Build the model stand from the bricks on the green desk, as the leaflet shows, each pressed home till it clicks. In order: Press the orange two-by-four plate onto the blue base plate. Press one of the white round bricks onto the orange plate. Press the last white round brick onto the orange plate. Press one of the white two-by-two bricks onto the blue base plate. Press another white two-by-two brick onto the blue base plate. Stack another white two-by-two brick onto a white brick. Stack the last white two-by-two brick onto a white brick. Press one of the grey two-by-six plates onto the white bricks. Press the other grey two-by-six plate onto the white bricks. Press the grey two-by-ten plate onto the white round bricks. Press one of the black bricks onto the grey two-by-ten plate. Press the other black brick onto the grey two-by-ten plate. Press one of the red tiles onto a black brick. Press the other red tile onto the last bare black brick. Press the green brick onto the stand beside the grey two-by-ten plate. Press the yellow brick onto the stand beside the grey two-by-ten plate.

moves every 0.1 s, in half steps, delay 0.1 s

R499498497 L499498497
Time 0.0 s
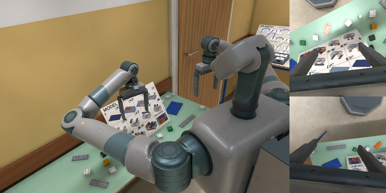C531 R572641480500600500412500453128e646611495 L473657460500600500412500453128e420619400

R499496497 L501496498
R499488497e497494501 L501490498e500494500
R501478498e497482501 L501478498e500482500
R502466496e500470500 L499466497e500470500
R502458496e500462500 L500456496e500460500
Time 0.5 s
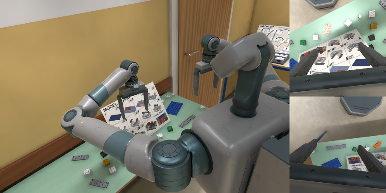C531 R572639480500600500412500453128e646610495 L473655460500600500412500453128e420617400

R500448496e497452501 L500448496e500452500
R499436497e495444502 L501438498e501444503
R499440497e495448502 L501440498e503448503
R501442498e496450500 L501442498e503450503
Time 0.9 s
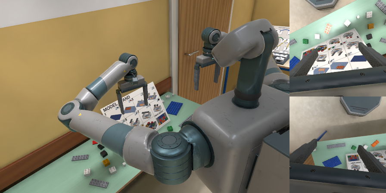C531 R572630480500600500412500453128e646601495 L473646460500600500412500453128e420609400

R501446498e497452501 L499446497e502452501
R499444497e497448501 L499444497e502446501
R499444497e497446501 L499444497e500446500
R500442496e497446501 L500442496e502444501
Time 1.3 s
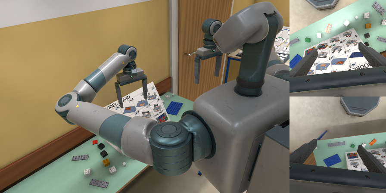C531 R572620480500600500412500453128e646592495 L473636460500600500412500453128e421600401

R500442496e497446501 L500444496e502446501
R502438496e497444501 L501440498e500442500
R501440498e497444501 L501440498e501444503
R501450498e497454501 L501448498e502452501
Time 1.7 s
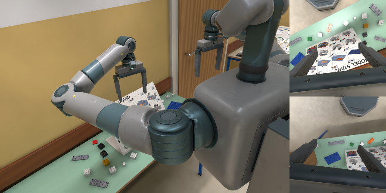C531 R572610480500600500412500453128e646582495 L473626460500600500412500453128e420590400

R499452497e497454501 L502452496e502456501
R499446497e497450501 L499446497e502450501
R499440497e497444501 L499442497e502444501
R500442496e497446501 L499442497e502444501
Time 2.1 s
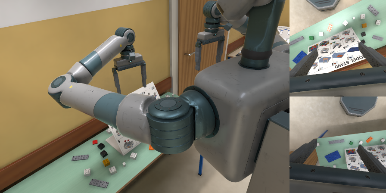C531 R572601480500600500412500453128e646573495 L473617460500600500412500453128e420581401

R500442496e497446501 L500442496e502446501
R500442496e497446501 L501442498e500444500
R501440498e497444501 L501440498e501444503
R501448498e497452501 L501448498e501450503
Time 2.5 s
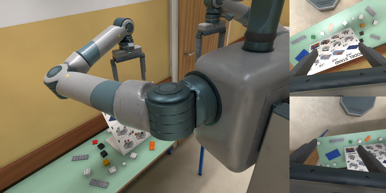C531 R572591480500600500412500453128e646563495 L473607460500600500412500453128e420571400

R501456498e497460501 L500456496e502460501
R499452497e497458501 L500454496e502458501
R499448497e497452501 L499448497e502452501
R500450496e497450501 L499450497e502450501
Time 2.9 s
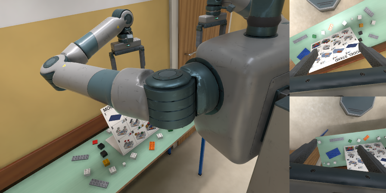C531 R572583480500600500412500453128e646555495 L473599460500600500412500453128e420563401

R500460496e500458500 L502458496e500458500
R500470496e500472500 L502470496e500468500
Re497484501 Le500484500
R501490498
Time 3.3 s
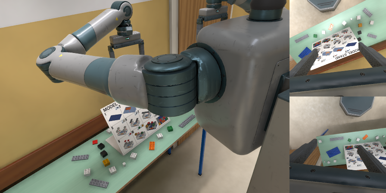C531 R572577480500600500412500453128e646547495 L473593460500600500412500453128e420555400

L499496497
hold
R500496496
hold
hold
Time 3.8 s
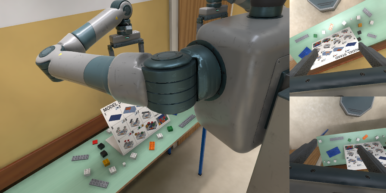C531 R572576480500600500412500453128e647546495 L473592460500600500412500453128e420554400

B502498500
B507492500
B515484501
B523476502
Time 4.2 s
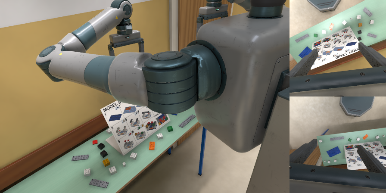C531 R572576481500600500412500453128e647546496 L473592461500600500412500453128e421554402

B530469502
B536463502
B542458503
B546454503
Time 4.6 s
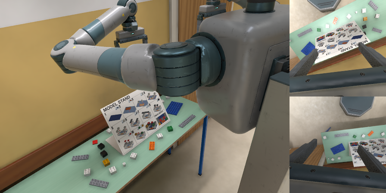C531 R578576500500600500412500453128e651546513 L478592480500600500412500453128e426554417

B548451503
B549450503
B549449503
B548450503
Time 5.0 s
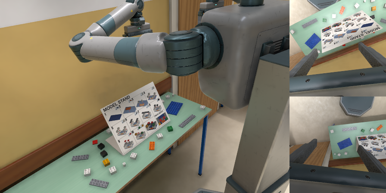C531 R585576527500600500412500452128e658546540 L486592506500600500412500452128e433554442

B545453503
B542458503
B537462502
B531468502
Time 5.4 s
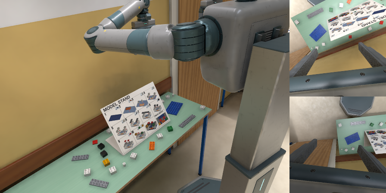C531 R592576553500600499413500451128e665546566 L493592531500600499413500451128e441554466

B523475502
B516483501
B509491500
hold
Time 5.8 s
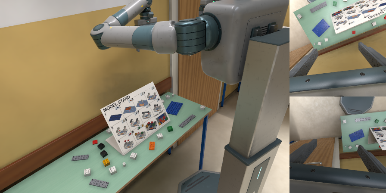C531 R595576565500600499413500451128e669545581 L497592543500600499413500451128e445554480

hold
hold
hold
hold
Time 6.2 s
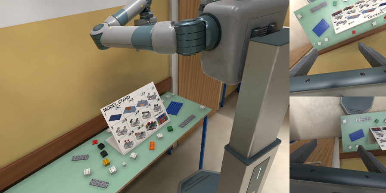C531 R595576564500600500413500451128e669546582 L496592542500600500413500451128e445554481

hold
hold
hold
hold
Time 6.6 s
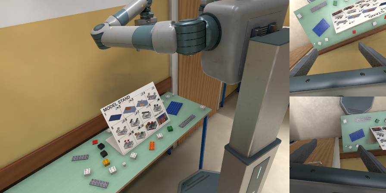C531 R595576566500600500413500451128e669546582 L496592543500600500413500451128e445554481

hold
hold
hold
L481490484500500500460e485480480
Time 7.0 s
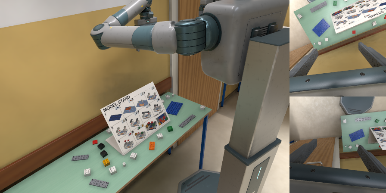C531 R595576565500600500413500451128e669546582 L496592542500600500413500451128e445554481

L459484470500502500460e470464455
L427490449500502500460
L408506433500504500460
Re497502501 L397524424500506500467e442438374
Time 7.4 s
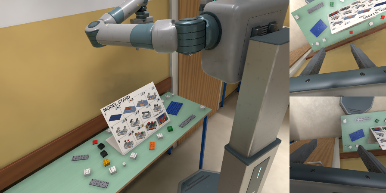C531 R595576565500600500413500451128e669545582 L488590538500600500412500452064e441549475

L394532420500510500500e445438367
L394536416500512500500
L401544410501514498500
L410552408501514498500
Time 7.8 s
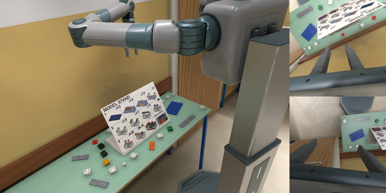C531 R595576565500600500413500451128e669545582 L470596524500600500410500457046e431542453

L420562406500516500500
L438572405499516502500
L457580403499516502500
L477586401499516502500
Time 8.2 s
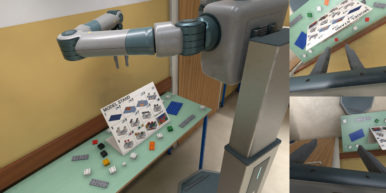C531 R595576565500600500413500451128e669545582 L456608508500600500406500466046e427548431

L495588401500516500500
L519590407500518500500
L538590412500518500500
L555594415500518500500
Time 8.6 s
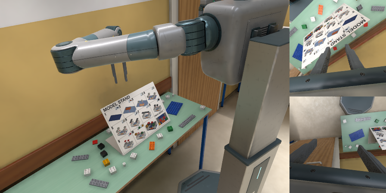C531 R595576565500600500413500451128e669545582 L456624492500600500403500476046e427554413

L563596417500516500500
L566596420498516499500
L568594425498516499500
L565594431500516500500
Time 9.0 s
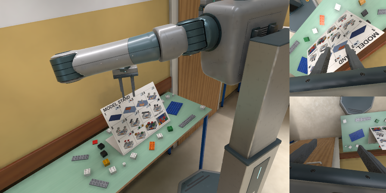C531 R595576565500600500413500451128e669545582 L466641478500600500401500486046e428559403

L567598436500518500500
L569602442501518498500
L571606447501518498500e509552513
L567610450501516498500e509554518
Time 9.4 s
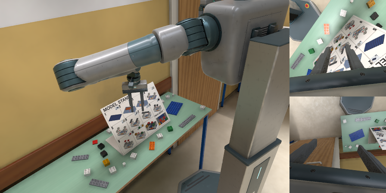C531 R595576565500600500413500451128e669545582 L477658467500600500400500496046e430566401

L561612453500514500500
L556616460500512500500
L551622466500510500500
L540628475500508500500
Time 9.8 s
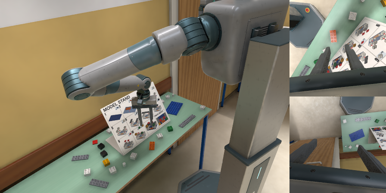C531 R595576565500600500413500451128e669545582 L487678459500600499400500505046e432576404

L530630479502508501500
L518618484
L512598488
L507560494
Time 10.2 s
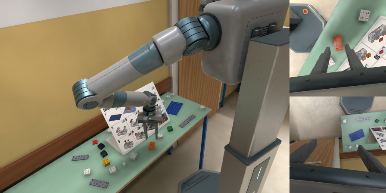C531 R595576565500600500413500451128e669545582 L492701456500600500400500509046e436590408

hold
hold
hold
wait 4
L501496498
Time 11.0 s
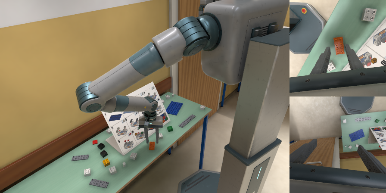C531 R595576565500600500413500451128e669545582 L493706456500600500400500509046e438594409

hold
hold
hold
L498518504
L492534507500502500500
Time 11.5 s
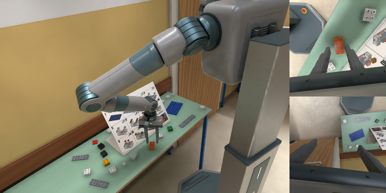C531 R595576565500600500413500451128e669545582 L493706456500600500400500509046e438594409

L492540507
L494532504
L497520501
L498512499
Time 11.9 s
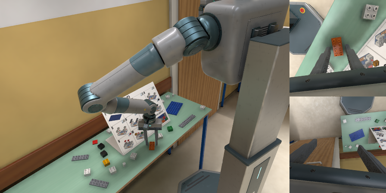C531 R595576565500600500413500451128e669545582 L491712457500600500400500510046e439596410

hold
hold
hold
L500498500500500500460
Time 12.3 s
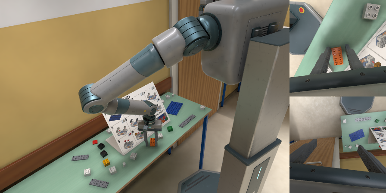C531 R595576565500600500413500451128e669545582 L491713457500600500400500510046e439597411

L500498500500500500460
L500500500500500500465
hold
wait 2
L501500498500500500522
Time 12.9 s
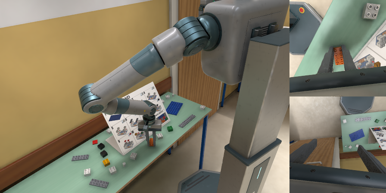C531 R595576565500600500413500451128e669545582 L491713457500600500400500510024e439597411

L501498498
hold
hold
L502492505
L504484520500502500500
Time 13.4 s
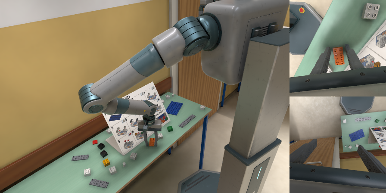C531 R595576565500600500413500451128e669545582 L491713457500600500400500510046e439597411

L505482531
L507490538
L505496531
L504500520
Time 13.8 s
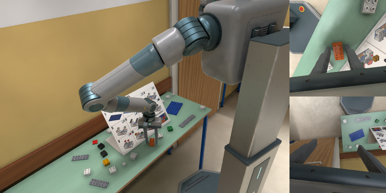C531 R595576565500600500413500451128e669545582 L492711461500600500401500511046e439597414

hold
hold
hold
hold
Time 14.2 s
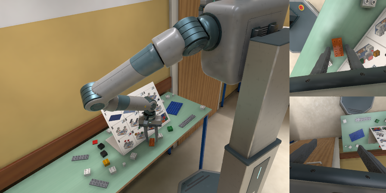C531 R595576565500600500413500451128e669545582 L492711464500600500401500511046e439598416

L501502498
L498504499
L500508500
L501510498
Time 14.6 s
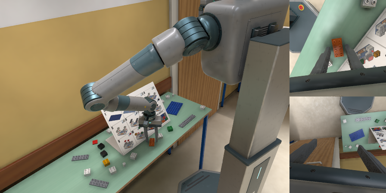C531 R595576565500600500413500451128e669545582 L492712464500600500401500511046e439598416

L501510498
L501508498
L500504500
hold
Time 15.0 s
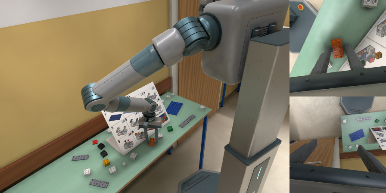C531 R595576565500600500413500451128e669545582 L492714464500600500401500511046e440599416

hold
L501498498502500501460
L501498498502500501460
L501498498500500500460
L501500498500500500490
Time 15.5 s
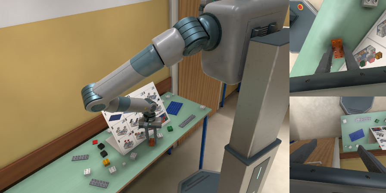C531 R595576565500600500413500451128e669545582 L492714464500600500401500511032e440599416

L501500498500500500490
L501500498500500500490
hold
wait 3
L500470500
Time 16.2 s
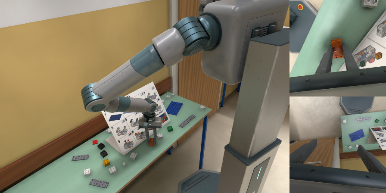C531 R595576565500600500413500451128e669545582 L492714464500600500401500511030e440599416

L503442503
L528424526500502500500e488480525
L561430548500504500500e503506561
L590448572500508500500e519534597
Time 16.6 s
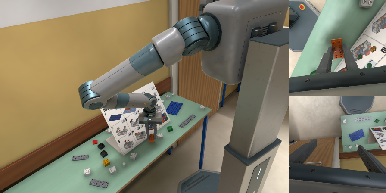C531 R595576565500600500413500451128e669545582 L494705466501600500401501511030e438596416

L604466585499510502500
L606482595500514500500
L603490601500516500500
L595496604500518500500
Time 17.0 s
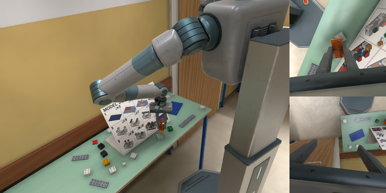C531 R595576565500600500413500451128e669545582 L511699481500600500402500518030e443603434

L591496604500518500500
L586496610500518500500
L581496617502518501500
L573500624502518501500
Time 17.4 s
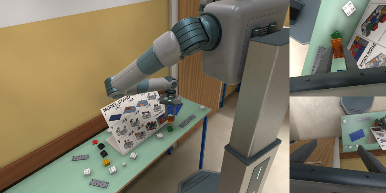C531 R595576565500600500413500451128e669545582 L526699500500600500404500528030e454610456

L563506626503518499500
L557510625501518498500
L550512625501516498500
L545518627500514500500
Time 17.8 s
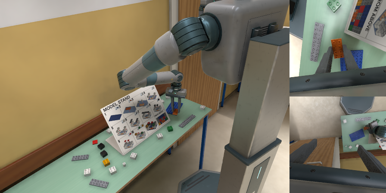C531 R595576565500600500413500451128e669545582 L537700519500600500407500537030e467611476

L541524627502512501500
L531536609
L522542581504506500500
L508536545e543518516
